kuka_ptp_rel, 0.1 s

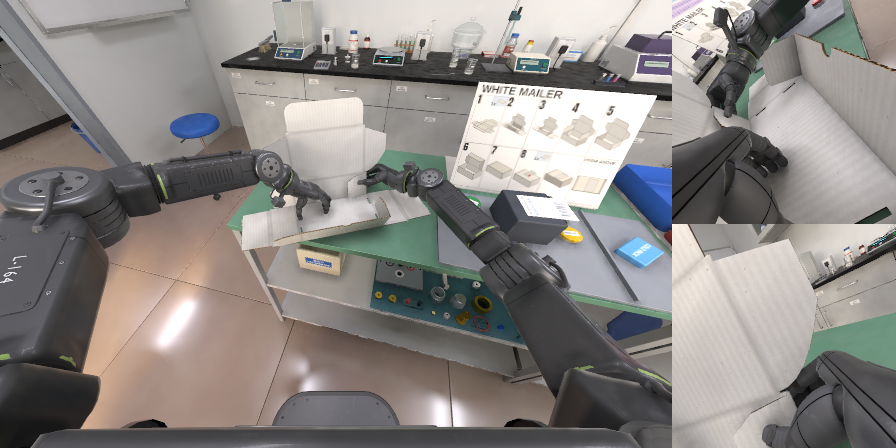R joints 56 25 -51 54 120 -38 7, 690 -75 853, -5 95 -32, 100 6 0, 9, tips 13 24 104, 18 45 105, 4 46 104, -11 43 103, -24 44 92. L joints 91 32 -105 81 111 -42 -29, 580 64 814, 1 0 -100, -38 93 -1, 63, tips 12 -1 105, 17 -76 106, 3 -79 105, -10 -80 102, -23 -79 90. Torso joints 603. Base. Head 0 48. Camera 129 -1 1272, 67 0 -74, 0 -100 0

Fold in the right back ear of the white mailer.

R: PTP_REL {A1 0.28, A2 -0.02, A3 0.19, A4 -0.83, A5 0.03, A6 -0.51, A7 -0.35}
R: GRIP(20.5)
R: SET_thumb({thumb_x 0.0, thumb_y -5.2, thumb_z 0.2})
R: SET_index({index_x -0.4, index_y 7.1, index_z 0.0})
R: SET_middle({middle_x 0.0, middle_y 5.9, middle_z 0.5})
R: SET_ring({ring_x 0.0, ring_y 6.0, ring_z 0.0})
R: SET_little({little_x 0.0, little_y 5.4, little_z 0.0})
L: GRIP(64.4)
